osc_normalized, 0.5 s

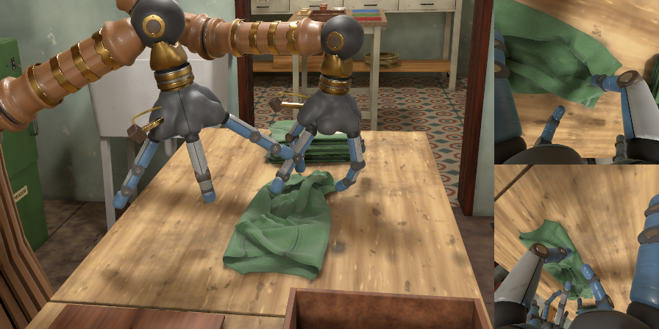R 492 -233 114, 20 5 -98, -20 98 1, 33, tips 0 -27 179, 146 0 157, 0 26 179, -146 0 158. L 700 -11 49, -13 10 -99, -76 63 16, 80, tips 0 50 179, 146 0 157, 0 -50 179, -146 0 157. Camera 611 -1205 500, -5 94 -34, 100 4 -3

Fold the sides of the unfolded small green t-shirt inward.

[0.000, 0.000, 0.000, 0.000, 0.000, 0.000, 0.66, 0.000, 0.000, 0.000, 0.000, 0.000, 0.000, 0.000, 0.000, 0.000, 0.000, 0.000, 0.000, -0.106, 0.036, -0.036, 0.018, 0.026, -0.012, 0.39, 0.000, -0.062, 0.001, -0.005, 0.000, 0.008, 0.000, 0.054, -0.001, -0.002, 0.000, 0.002]
